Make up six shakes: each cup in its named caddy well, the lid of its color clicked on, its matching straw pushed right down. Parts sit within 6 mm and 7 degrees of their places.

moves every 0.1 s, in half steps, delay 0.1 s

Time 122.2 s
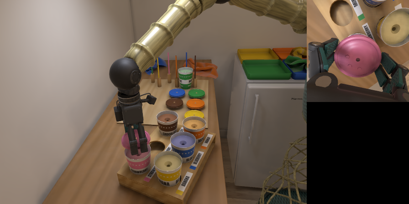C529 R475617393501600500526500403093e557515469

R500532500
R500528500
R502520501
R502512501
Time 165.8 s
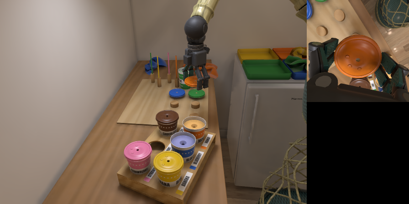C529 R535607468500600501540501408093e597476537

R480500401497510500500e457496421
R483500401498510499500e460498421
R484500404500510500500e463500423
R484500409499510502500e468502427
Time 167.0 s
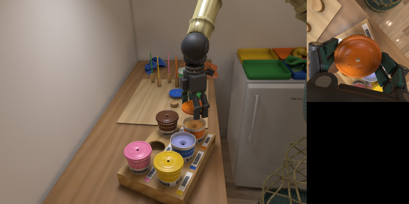C529 R527611426500600500526500403093e581478503

hold
hold
R500502500
R500508500
R500514500
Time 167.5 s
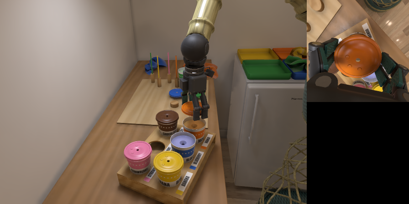C529 R527612426500600500526500403093e581479503

R501520498
R501528498e486514495
R500534500e484516495
R499536502e486516492
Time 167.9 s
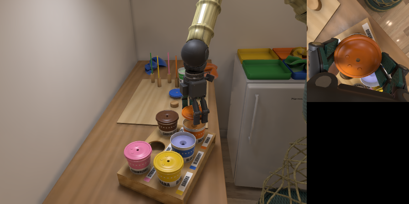C529 R527617426500600500526500403093e579481502

R502534501e487514490
R502528501e489512491
R500522500e491508493
R500516500e494506495
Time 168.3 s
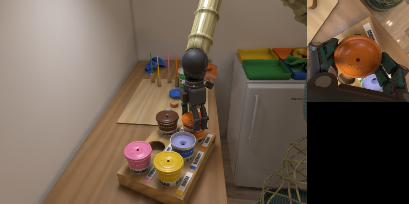C529 R527625427500600500526500403093e575485500

R500508500e498502496
R500504500e498502499
hold
hold
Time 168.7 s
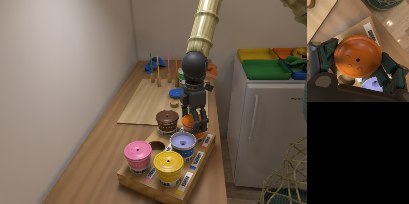C529 R527626427500600500526500403093e575485499

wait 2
R500502500
R500504500
R500506500
R501506498
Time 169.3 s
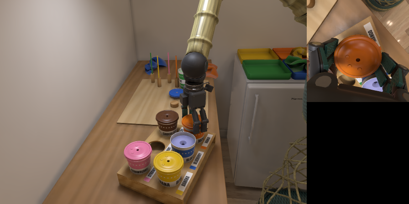C529 R527627427500600500526500403093e574485499

R501506498
R500506500
R500506500
R502506501
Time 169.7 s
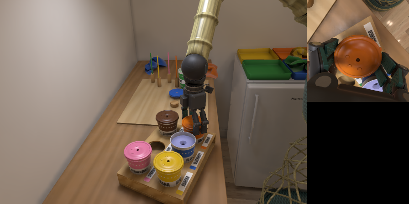C529 R527628427500600500526500403093e574486498

R502506501
R500508500
R499512502
R500500500500500500500
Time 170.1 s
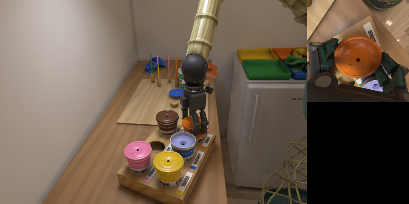C529 R527629427500600499526499403093e573486499

R500500500502500501500
hold
hold
hold
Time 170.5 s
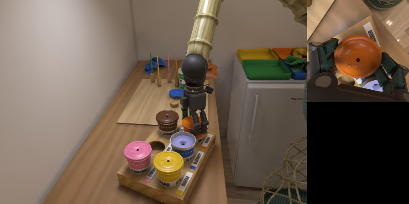C529 R527629427500600499526499403093e574486499

hold
R500496500
R500494500
R500494500
hold
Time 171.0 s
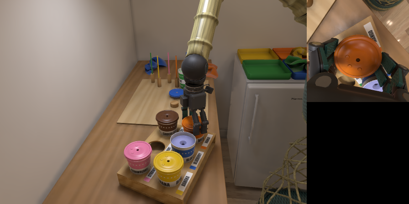C529 R527628427500600500526500403093e574486498

hold
hold
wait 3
R500500500
R500502500
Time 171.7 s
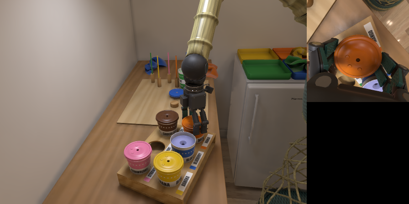C529 R527628427500600500526500403093e574486498

R500502500
R500500500502500501514
R500500500502500501513
hold
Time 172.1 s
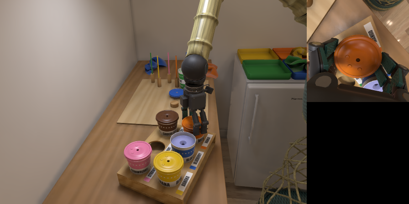C529 R527629427500600500526500403101e574486498

hold
hold
hold
R501494498
R501486498
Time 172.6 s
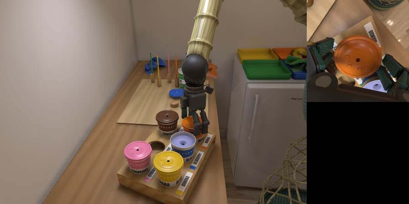C529 R527629427499600500526500403106e574485497

R500472500
R500462500
R502448501e520482523
R502436501
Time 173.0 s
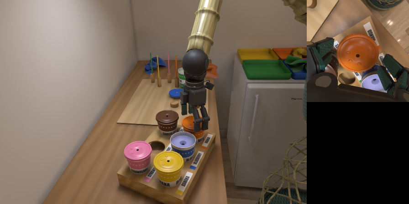C529 R527623427499600500526500403106e577483499

R500422500
R500414500501500498503
R500410510500500497503e535470537
R498414529498500499493e538474552
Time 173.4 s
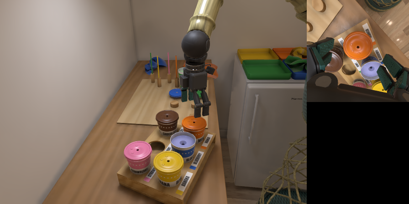C529 R527604427500600500526500403108e586474506

R495436559e538480562
R497460582500500500485e536490571
R494480592e532500576
R494494596501500498480e528506572
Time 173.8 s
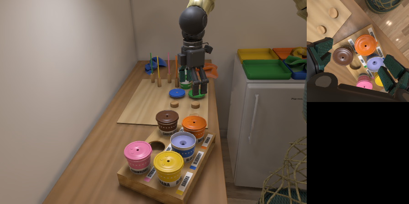C529 R527592438499600500526500403109e592471517

R494502599e527508569
R495502598501500498494e531508567
R496500596e533510566
R498498594502500501494e532510563
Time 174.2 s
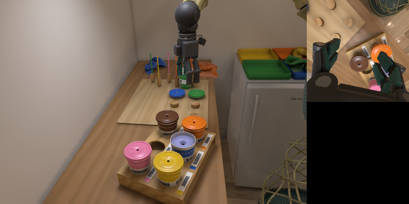C529 R525592462500600499526499403083e601474537

R495500595e533510561
R495500595500500500495e533514559
R494500596e533516559
R495498598503502500494e534516557
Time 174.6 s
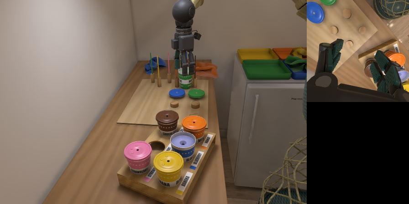C529 R524592484500600499526499403072e608477551

R495498595e535518553
R495498595503500500494e536518551
R495498595e535520550
R494498596500500500495
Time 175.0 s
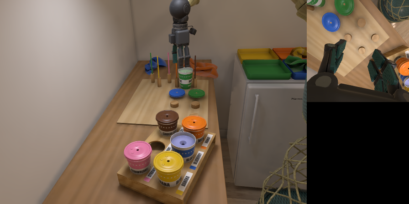C529 R523591505500600500525500403061e616481563

R495500595
R496500596503500500494e534522541
R495500595503500500500
R495500595500500500495
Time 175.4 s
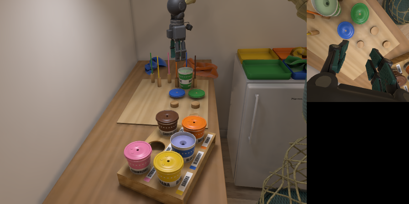C529 R523591526500600500526500403050e624487573

R496500596e529524538
R496502596502500501494e527526536
R496502593e524524531
R494502589503500500496e519522525
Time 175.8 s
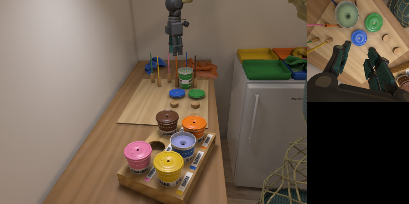C529 R522592548500600499526499403039e630492581

R494506579e512522520
R495512565e509520517
R496518548
R495522532
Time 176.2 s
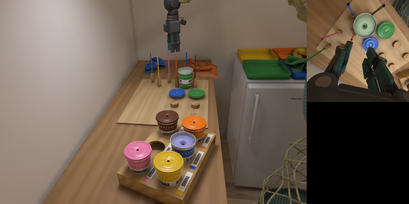C529 R521594564500600500526500403035e632497585

R498520516
R501514506500500500503
R502508501
hold
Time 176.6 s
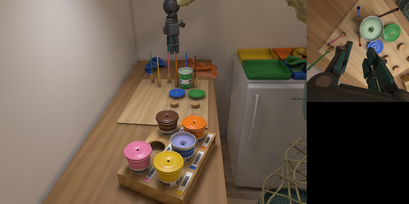C529 R520598568500600500526500403038e632499586

R500500497502500501496
hold
hold
hold
